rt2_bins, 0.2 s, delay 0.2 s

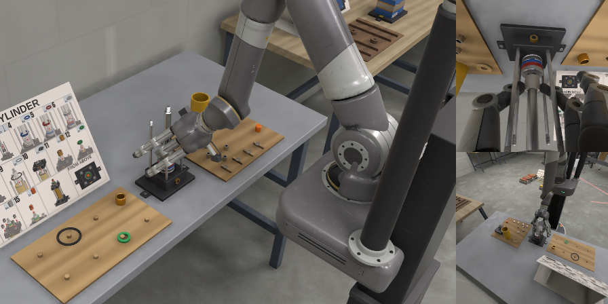R 582 31 120, 64 5 -77, -3 100 4, 26, tips 0 -25 176, 30 95 176, 0 24 178, -30 95 177. Base. Camera -253 967 1101, 44 -65 -62, -78 -62 10

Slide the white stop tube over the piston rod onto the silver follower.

0 128 128 127 128 128 128 236 128 128 128 128 128 128 128 128 128 128 128 128 128 128 128
